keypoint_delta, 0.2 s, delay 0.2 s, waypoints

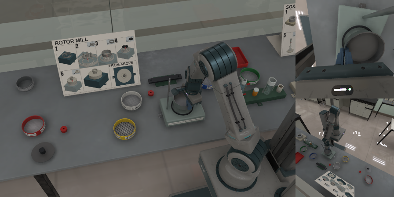R 200 1137 859, 0 100 0, -41 0 91, 3. Base. Camera 1238, 0 78 62, 100 0 0

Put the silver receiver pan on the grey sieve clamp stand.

R499502498498499505502499496 B500500500
